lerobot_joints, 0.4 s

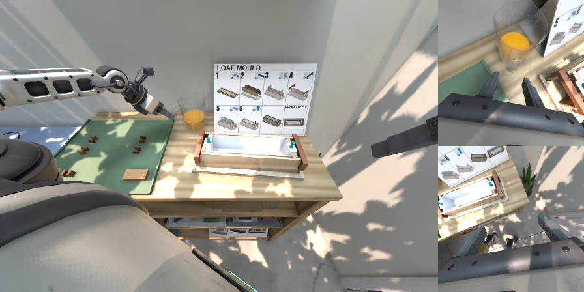R joints -41 126 70 130 -74 74 -127, 369 -154 319, 38 14 -91, 35 -94 0, 110. L joints 68 98 -82 108 -88 42 -6, 426 463 136, 56 -14 -82, -25 -97 -1, 50. Torso joints 460. Base. Head 30 48. Camera 108 39 481, 58 34 -74, 50 -87 0
{"right_j1.pos": -40.5, "right_j2.pos": 126.5, "right_j3.pos": 69.8, "right_j4.pos": 129.9, "right_j5.pos": -74.1, "right_j6.pos": 73.8, "right_j7.pos": -126.6, "right_grip.pos": 100, "left_j1.pos": 68.2, "left_j2.pos": 98.1, "left_j3.pos": -81.5, "left_j4.pos": 107.6, "left_j5.pos": -87.8, "left_j6.pos": 41.6, "left_j7.pos": -6.2, "left_grip.pos": 45, "t1.pos": 459.6, "forward.pos": 0.0, "left.pos": 0.0, "turn_left.pos": 0.0, "pan.pos": 30.1, "tilt.pos": 48.0}

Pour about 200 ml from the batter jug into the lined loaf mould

{"right_j1.pos": -40.5, "right_j2.pos": 126.5, "right_j3.pos": 69.8, "right_j4.pos": 130.0, "right_j5.pos": -74.1, "right_j6.pos": 73.8, "right_j7.pos": -126.6, "right_grip.pos": 100, "left_j1.pos": 66.6, "left_j2.pos": 94.1, "left_j3.pos": -82.6, "left_j4.pos": 104.2, "left_j5.pos": -89.0, "left_j6.pos": 39.3, "left_j7.pos": -6.2, "left_grip.pos": 45, "t1.pos": 459.6, "forward.pos": 0.0, "left.pos": 0.0, "turn_left.pos": 0.0, "pan.pos": 30.1, "tilt.pos": 48.0}
